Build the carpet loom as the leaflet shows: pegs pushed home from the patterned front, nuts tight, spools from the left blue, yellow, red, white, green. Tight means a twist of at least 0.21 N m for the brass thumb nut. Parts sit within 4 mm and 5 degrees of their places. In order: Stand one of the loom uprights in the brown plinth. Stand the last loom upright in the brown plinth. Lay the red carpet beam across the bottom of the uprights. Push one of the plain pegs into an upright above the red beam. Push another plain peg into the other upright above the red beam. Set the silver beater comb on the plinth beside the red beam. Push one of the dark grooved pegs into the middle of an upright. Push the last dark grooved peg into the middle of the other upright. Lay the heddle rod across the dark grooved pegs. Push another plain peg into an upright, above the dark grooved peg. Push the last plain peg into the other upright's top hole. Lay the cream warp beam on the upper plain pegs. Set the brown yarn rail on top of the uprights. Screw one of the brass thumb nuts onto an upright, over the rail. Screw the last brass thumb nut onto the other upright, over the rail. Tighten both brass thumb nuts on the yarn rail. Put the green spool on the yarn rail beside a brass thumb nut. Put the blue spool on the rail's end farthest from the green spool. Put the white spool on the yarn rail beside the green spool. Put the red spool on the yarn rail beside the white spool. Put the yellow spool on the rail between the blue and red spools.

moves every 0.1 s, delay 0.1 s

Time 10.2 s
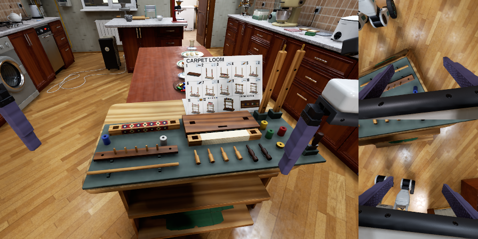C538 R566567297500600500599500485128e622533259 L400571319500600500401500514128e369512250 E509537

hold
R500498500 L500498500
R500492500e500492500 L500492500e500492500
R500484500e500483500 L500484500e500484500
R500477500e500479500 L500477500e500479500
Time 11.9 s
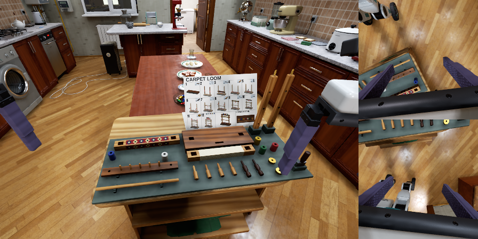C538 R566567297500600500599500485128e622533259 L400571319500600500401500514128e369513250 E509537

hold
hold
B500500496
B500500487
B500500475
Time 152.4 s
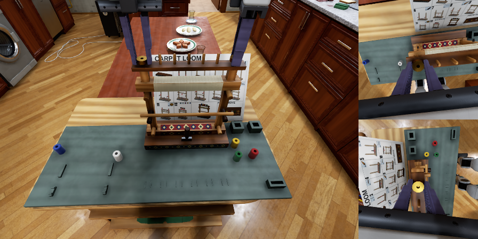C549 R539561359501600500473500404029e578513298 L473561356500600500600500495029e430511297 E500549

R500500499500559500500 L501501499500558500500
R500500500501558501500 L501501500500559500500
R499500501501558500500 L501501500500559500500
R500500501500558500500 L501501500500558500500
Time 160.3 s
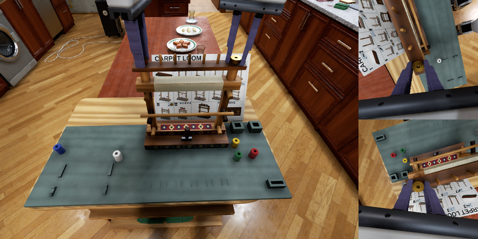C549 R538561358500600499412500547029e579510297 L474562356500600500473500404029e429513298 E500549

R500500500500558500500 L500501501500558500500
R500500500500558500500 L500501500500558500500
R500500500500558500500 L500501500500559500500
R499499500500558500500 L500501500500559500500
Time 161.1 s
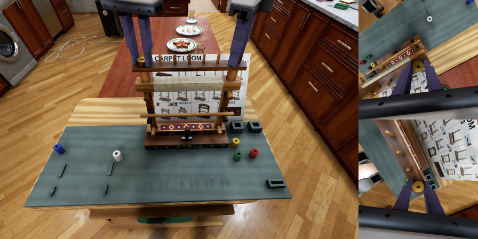C549 R538562358500600500559500580029e578507296 L474562356500600500409500541029e429515299 E500549

hold
R500500500
hold
R500500500500496500500 L500500500500496500500
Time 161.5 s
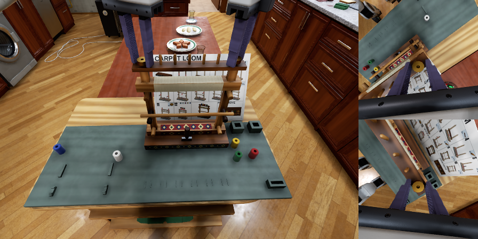C549 R538561358500600500562500578038e578507296 L474562356500600500411500545038e429515299 E500549

R500500500500476500500 L500500500500475500500
R500500500500455500500 L500501500500453500500
R501500500500446500500 L500500500500443500500e499495498
R500500500500444500500 L500500500500442500500
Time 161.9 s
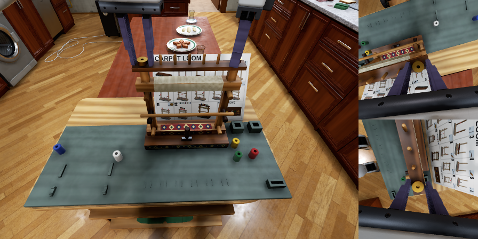C549 R538561358500600500521500598038e578508296 L474562356500600500400500498038e429515299 E500549

R500500500500444500500 L500500500500442500500
R500500500500444500500 L500500500500441499500
R500500500500444500500 L500500500500441500500
R500500500500444500500 L500500500500442500500
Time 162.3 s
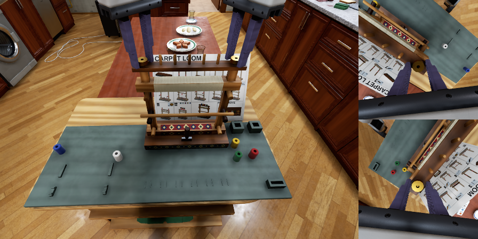C549 R538561358500600500440500580038e579510297 L474562356500600500439500421038e429513298 E500549

R500500500500443500500e500500500 L500500500500442500500
R500500500500443500500 L500500500500442500500
R500500500500444500500 L500500500500442500500
R500501500500444500500 L500500500500441500500
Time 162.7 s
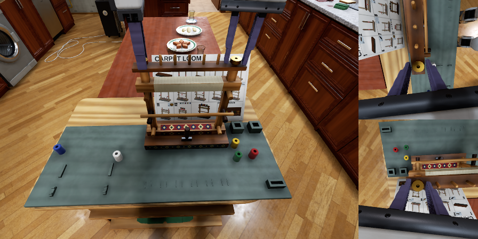C549 R538561358500600499400500505038e579510297 L474562356500600500523500403038e429513298 E500549

R500500501500444500500 L500499500501441500500
R500500500500444500500 L500499500501442500500
R500500500500444500500 L500499500500442500500
R500500500500444500500 L500500500500442500500
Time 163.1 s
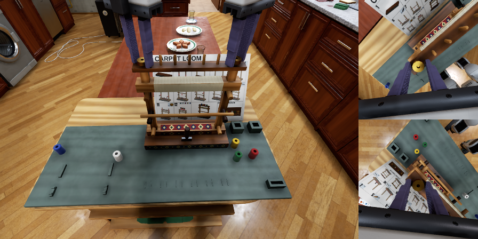C549 R539562358501600500431500428038e578512298 L473562356500600500591500458038e429512298 E500549

R500501500500444500500 L500501500500442500500
R500500500500444500500 L500500500500442500500
R500500500500444500500 L500500500500441500500e501494498
R500500500500444500500 L501500500500441500500
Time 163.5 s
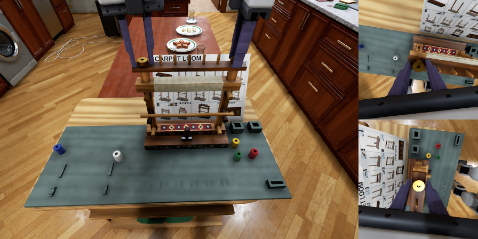C549 R538562359501600500510500400038e579513298 L474562356500600500590500544038e429511298 E500549

R500500500500444500500 L501500500500442500500
R500500499500444500500 L500500500500442500500
R500500499499444500500 L499500500500442500500
R500500500499444500500 L499499500500442500500
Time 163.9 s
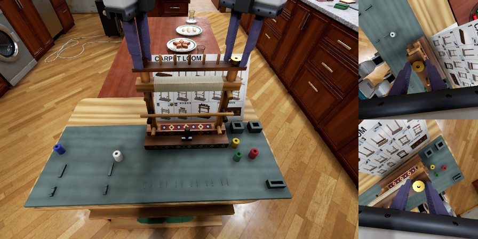C549 R538562358500600501582501442038e579514298 L474562356500600500522500598038e430508297 E500549

R500500501500443500500 L500500500500442500500
R500500501501447500500 L500500500500446500500
R500500500500468500500 L500500500500466500500
R500500500500489500500 L500500500500488500500
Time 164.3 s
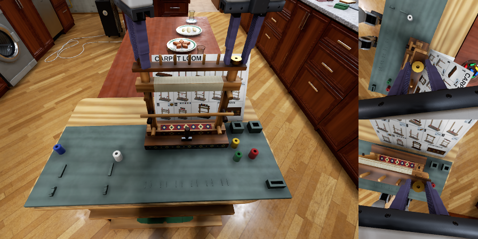C549 R538562359499600500598501518038e579515298 L474562356500600500444500583038e429507296 E500549

L500500500
hold
R500500500500501500487 L501500500500501500487
hold
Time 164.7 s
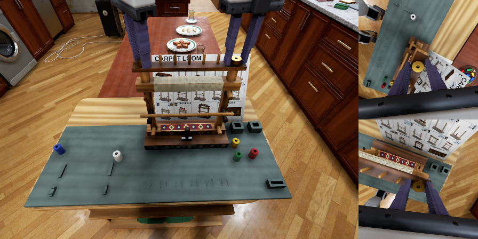C549 R538562359499600500598501522038e579515298 L474562356500600500440500580038e430507296 E500549

L500500500
hold
hold
hold
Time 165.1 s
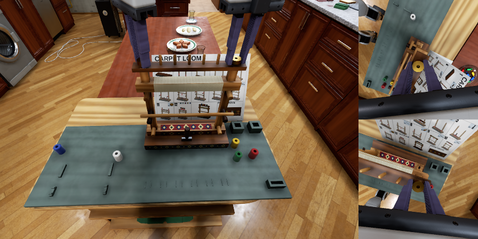C549 R538562359499600500598501521029e579515298 L474562356500600500440500580027e430507296 E500549

R500500500500504500500 L500500500500503500500
R500500500500524500500 L500500500500523500500
R500500500500546500500 L500500500500544500500
R500500500500555500500e500496499 L500500500500553500500
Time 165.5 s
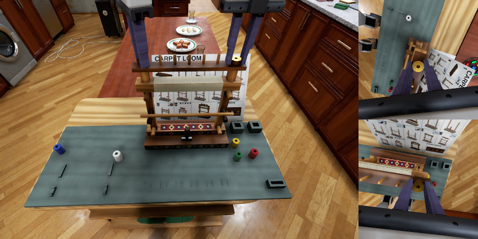C549 R538562359500600500600501496029e579515298 L474562356500600500462500592027e429507296 E500549

R500500500500557500500 L500500500500555500500
R500500500500557500500 L500500500500555500500
R499500500500557500500 L500500500500554500500
R499500499500557500500 L500500500500554500500
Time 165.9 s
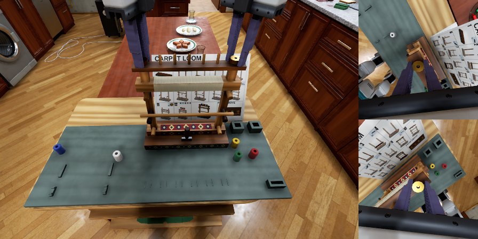C549 R538562359500600501561500421029e579514298 L474562356500600500543500591027e429509297 E500549

R499500499500557500500 L500500500500555500500
R499500500500557501500 L501500500500555500500
R499500500500557501500 L501500499500555500500
R499500500500557501500e500496499 L500500499500555500500
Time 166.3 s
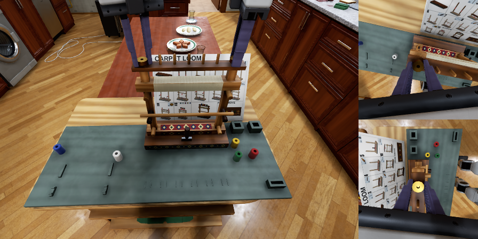C549 R539562359501600500478501402029e579513298 L473562356500600500596500529027e429510297 E500549

R499500500500557501500 L500500500500555500500
R499500500500557501500 L500500500500555500500
R499500500500557500500 L501500500500555500500
R500500500500557500500 L500500499500555500500
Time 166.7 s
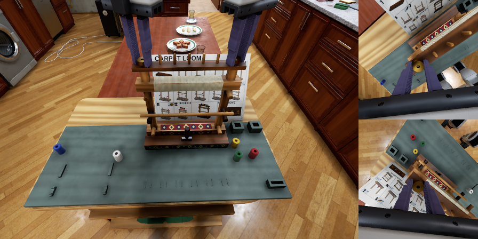C549 R539562358501600500411501454029e579512297 L473562356500600500585500448027e429512298 E500549

R500500500500557501500 L500500500500554500500
R500500500500557501500 L500500500500554500500
R500500501500557500500e499494497 L500500500500555500500
R500500501500557500500 L500500500500555500500
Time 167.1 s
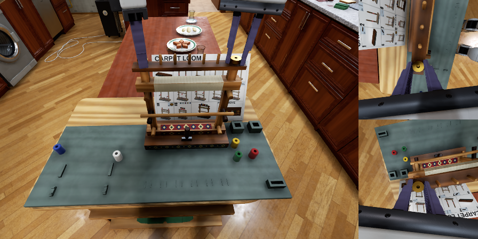C549 R538562358500600500408500538028e579511297 L473562356500600500519500402027e429513298 E500549

R500500500500557500500 L500500500500555500500
R501500500500558500500 L501500500500555500500
R500500500500555500500 L501500499500555500500
R499500500500541501500 L501500499500555500500
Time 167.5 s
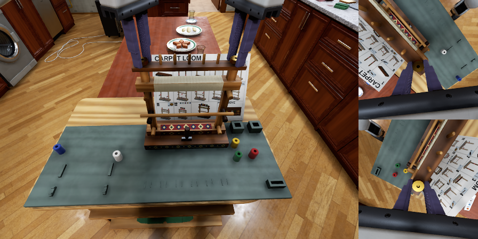C549 R538562358500600499469501595029e578509296 L474562356500600500440500420028e429514298 E500549

R500500501500525500500 L500500500500553500500
R500500501500514500500 L500500500500540500500
R500500500500508500500 L500500501500525500500
L500500501500514500500
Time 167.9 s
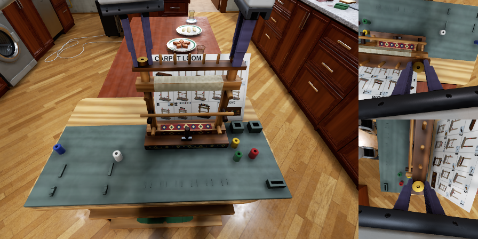C549 R538562358499600500504500600029e578508296 L474562356500600500403500476028e429515299 E500549

L500500500500507500500
L500500500
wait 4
R501500500
hold
hold
R501500500500501500514 L500500500500511500500
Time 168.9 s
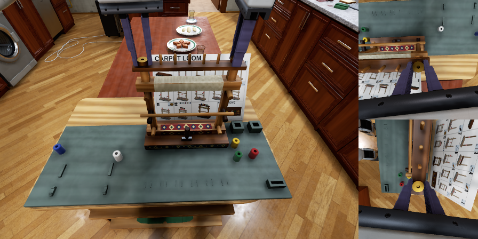C549 R538562358499600500505500600029e579508296 L474562356500600500401500485027e429515299 E500549

R501500500500501500509 L500500500500520500500
L500500500500514500500
L500500500500505500500
hold
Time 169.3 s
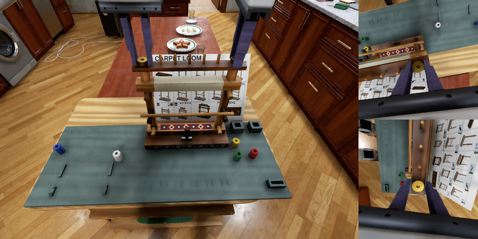C549 R538562358499600500506500600043e579508296 L474562356500600500400500502029e429515299 E500549

hold
hold
R500498500
R501489500
R503481499500499500500
